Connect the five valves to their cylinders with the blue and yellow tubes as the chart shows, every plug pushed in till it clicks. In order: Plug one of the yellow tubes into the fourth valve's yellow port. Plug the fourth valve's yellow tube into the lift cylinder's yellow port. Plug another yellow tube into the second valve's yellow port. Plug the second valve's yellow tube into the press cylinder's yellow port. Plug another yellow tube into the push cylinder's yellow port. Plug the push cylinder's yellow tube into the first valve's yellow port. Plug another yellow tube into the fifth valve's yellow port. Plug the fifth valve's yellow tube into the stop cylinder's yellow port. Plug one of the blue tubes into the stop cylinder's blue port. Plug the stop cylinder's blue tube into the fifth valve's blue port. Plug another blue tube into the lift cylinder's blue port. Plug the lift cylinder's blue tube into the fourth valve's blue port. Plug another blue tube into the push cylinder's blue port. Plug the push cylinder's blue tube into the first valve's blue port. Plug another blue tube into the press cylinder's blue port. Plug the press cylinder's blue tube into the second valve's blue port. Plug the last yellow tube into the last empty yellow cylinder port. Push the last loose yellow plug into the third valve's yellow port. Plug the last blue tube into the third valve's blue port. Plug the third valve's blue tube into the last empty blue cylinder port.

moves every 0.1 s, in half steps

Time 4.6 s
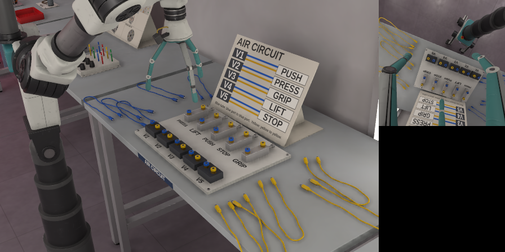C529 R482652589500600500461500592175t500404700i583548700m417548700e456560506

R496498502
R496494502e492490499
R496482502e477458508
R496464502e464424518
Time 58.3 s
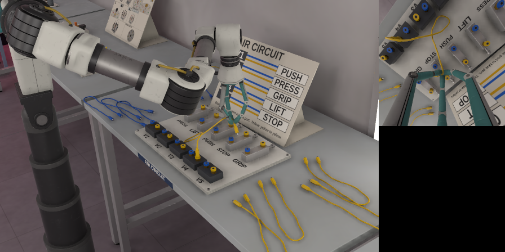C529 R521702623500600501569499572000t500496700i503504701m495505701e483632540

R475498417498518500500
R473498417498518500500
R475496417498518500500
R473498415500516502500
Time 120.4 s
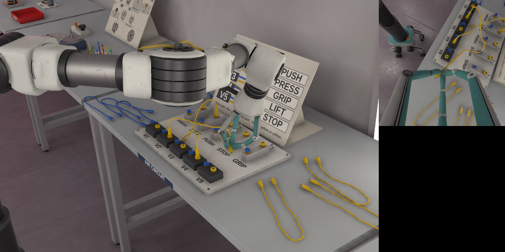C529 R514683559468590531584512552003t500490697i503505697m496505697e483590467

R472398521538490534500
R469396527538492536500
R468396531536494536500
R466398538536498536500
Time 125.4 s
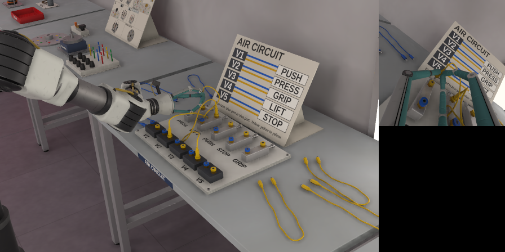C529 R498705682582513555557487419003t500490697i504506697m496506697e442653560

R491506495494498499500
R491506495492498499500
R492506495494498499500
R496506498
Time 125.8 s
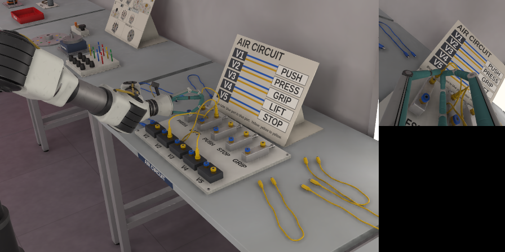C529 R496706681582515556558484420003t500490697i504506697m496506697e442653559

R502506498
R506504501498500500500
R506504503
R502502502
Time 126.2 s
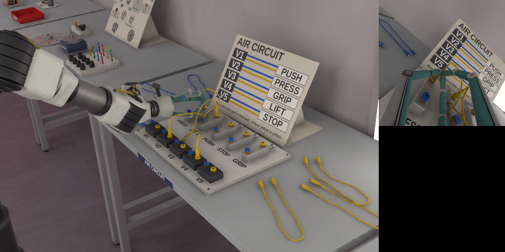C529 R497708681582516556558483420003t500490697i504506697m496506697e442653560

R498504500
R496508498t500510497i490490494m511490494
R496510498t500505500i496495498m505494498
R496504498t500504500i493496498m507496497
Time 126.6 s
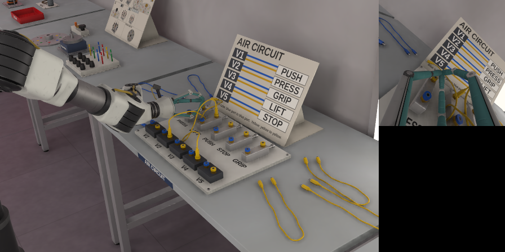C529 R497709682582516556558482420000t500494696i504502696m495502697e441653560

Rt500494503i504502503m497502502
Rt500499502i501500502m500500502
Rt500500502i499500502
Rt500503501i497499501m503499501
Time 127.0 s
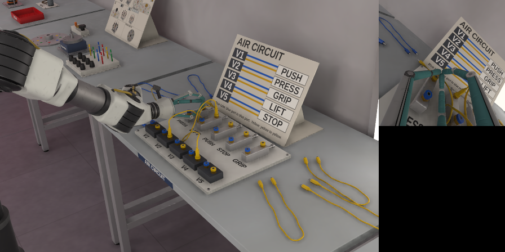C529 R497710682582516556558483420002t500492699i506503699m494503699e440654560

Rt500504500i496498500m504498500
Rt500505500
Rt500495499i505503499m495503499
Rt500489499i510506499m490506499
Rt500489500
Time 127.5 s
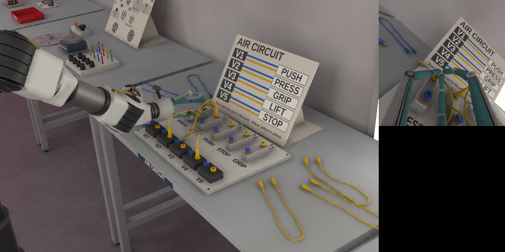C529 R497710681582516556558483420010t500488699i510505699m491505699e441654560

Rm494504500
hold
hold
R491494493
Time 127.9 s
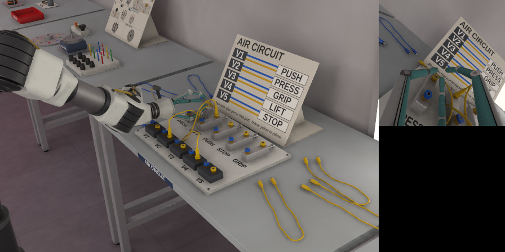C529 R497710681582516556558482420023t500482700i515509699m485509699e441654560

R477492485
R464478476
R455454471
R457428471
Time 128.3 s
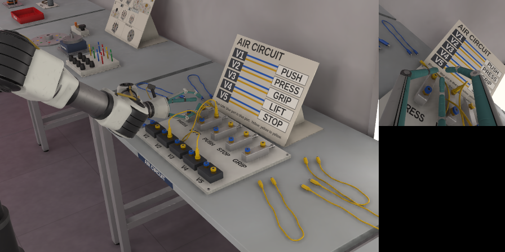C529 R492706678582516556558483420023t500482700i515509699m485509699e444655556

R465412474e546490463
R472408481e543482475
R479414488e538480484
R483430490
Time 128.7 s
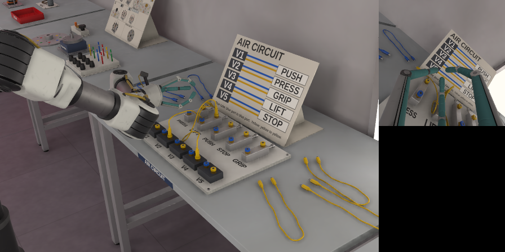C529 R488692675581516556558483420023t500482700i515509699m485509699e451653550

R487444492
R493460493
R494476497
hold
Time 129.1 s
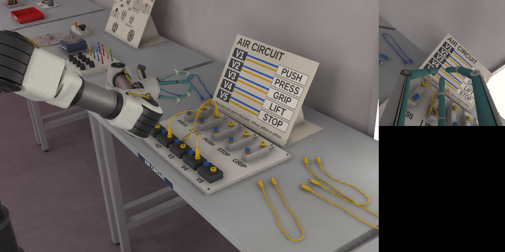C529 R487686674581516556558483420023t500482700i515509699m485509699e454652549

R496494500
hold
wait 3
B506504500
B515510500
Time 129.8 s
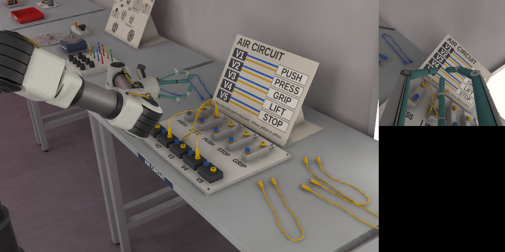C529 R487686674582516556558483420023t500482700i515509699m485509699e453652550

B526517500
B536524501
B544530501
B549533501
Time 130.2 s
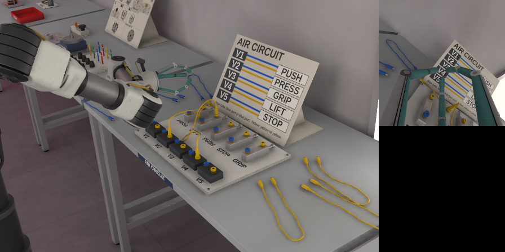C529 R485686692581516556558483420023t500482700i515509699m485509699e451652568

B553534501
B554535501
B553534501
B549531501
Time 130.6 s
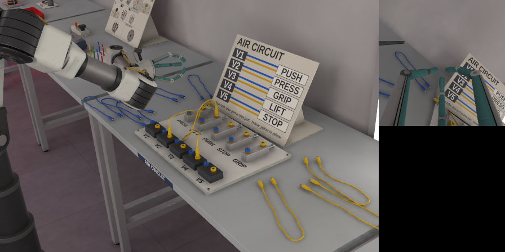C529 R480686720581516556558482421023t500482700i515509699m485509699e448652595

B542527501
B534522501
B525516501
B514509501
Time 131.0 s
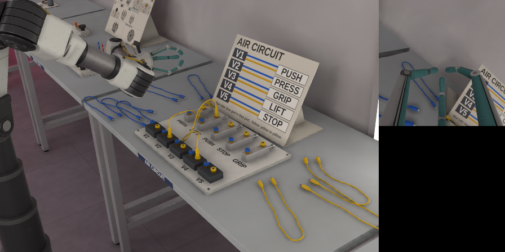C529 R478686739581516556558482421023t500482700i515509699m485509699e446652612

hold
hold
hold
hold
